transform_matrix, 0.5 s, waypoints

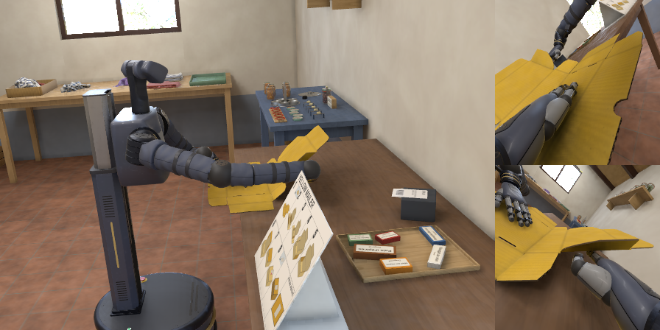R 665 -176 805, 5 39 -92, 10 91 39, 46, tips 53 88 74, 25 144 96, 4 155 101, -17 146 96, -40 123 85. L 388 28 735, 25 -21 -94, -71 62 -33, 31, tips 55 -104 74, 27 -144 96, 4 -155 100, -18 -146 96, -40 -122 87. Base. Camera 377 -2010 1517, 4 95 -31, 100 -6 -6
right matrix: -0.994 0.100 0.046 0.665 0.111 0.914 0.389 -0.176 -0.003 0.392 -0.920 0.805; gripper: 0.046; thumb: 0.053 0.088 0.074; index: 0.025 0.144 0.096; middle: 0.004 0.155 0.101; ring: -0.017 0.146 0.096; little: -0.040 0.123 0.085
left matrix: -0.659 -0.709 0.251 0.388 -0.752 0.623 -0.214 0.028 -0.005 -0.330 -0.944 0.735; gripper: 0.031; thumb: 0.055 -0.104 0.074; index: 0.027 -0.144 0.096; middle: 0.004 -0.155 0.100; ring: -0.018 -0.146 0.096; little: -0.040 -0.122 0.087
base: 0.000 0.000 0.000

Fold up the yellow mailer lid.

right matrix: -1.000 -0.005 -0.004 0.633 -0.006 0.912 0.410 -0.174 0.002 0.410 -0.912 0.841; gripper: 0.047; thumb: 0.052 0.088 0.074; index: 0.031 0.144 0.095; middle: 0.004 0.155 0.100; ring: -0.018 0.147 0.095
left matrix: -0.658 -0.721 0.218 0.387 -0.753 0.630 -0.189 0.029 -0.001 -0.289 -0.957 0.728; gripper: 0.016; thumb: 0.056 -0.103 0.075; index: 0.027 -0.143 0.098; middle: 0.005 -0.146 0.109; ring: -0.017 -0.143 0.100; little: -0.040 -0.123 0.084
